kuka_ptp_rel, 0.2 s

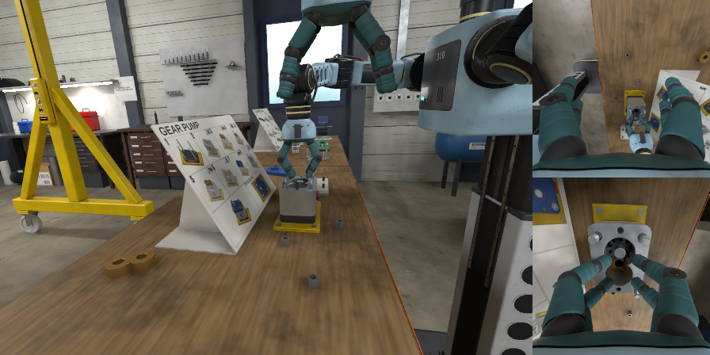R joints 95 -5 -99 70 -81 82 73, 445 105 124, -2 1 -100, -100 -3 2, 25, tips 19 -20 131, 19 21 132, -19 22 131, -19 -20 131. L joints 124 79 -95 112 -73 114 34, 378 367 313, 0 1 -100, 100 -2 0, 112, tips 19 66 131, 19 -66 131, -19 -66 131, -19 66 131. Torso joints 755. Base. Camera 395 748 294, 20 -94 -27, -98 -20 -5

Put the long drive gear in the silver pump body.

R: PTP_REL {A1 1.70, A2 0.01, A3 1.42, A4 -0.41, A5 1.18, A6 1.85, A7 -0.32}
R: GRIP(23.4)
R: SET_index({index_x 0.0, index_y -0.9, index_z 0.4})
R: SET_middle({middle_x 0.0, middle_y -1.2, middle_z -0.4})
L: GRIP(111.3)
